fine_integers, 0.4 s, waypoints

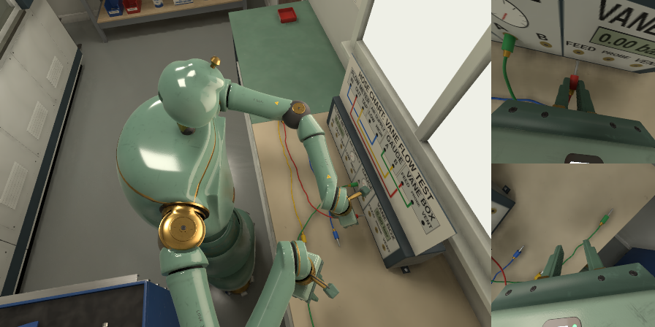R 414 -323 969, 38 -18 -91, -42 -91 0, 38. L 575 -72 878, 49 8 -87, 17 -99 0, 14. Base. Camera 284 -442 1813, -8 53 -84, 100 4 -8
41395,-32327,96872,29105,-6440,6419,3824,57458,-7249,87845,-29857,-2512,-7921,1430,0,0,0

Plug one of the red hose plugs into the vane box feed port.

41391,-32323,96866,29104,-6439,6416,3824,58925,-6726,87919,-29855,-2508,-7923,0,1,-2,0
